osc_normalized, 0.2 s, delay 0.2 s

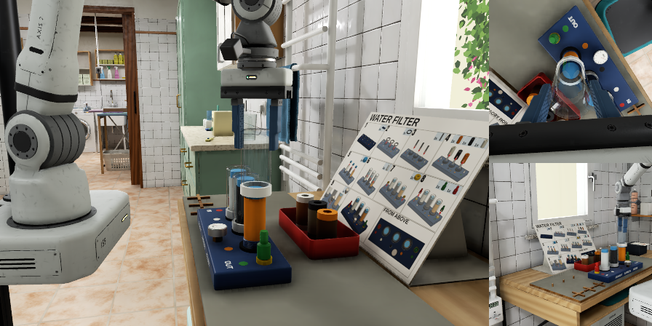R 469 -129 231, 0 0 -100, -91 41 1, 51. Base. Camera 422 -761 309, 4 98 -18, 100 -4 0

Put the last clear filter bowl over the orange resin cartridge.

[-0.006, -0.006, -0.159, 0.000, 0.000, 0.000, 0.26, 0.000, 0.000, 0.000]
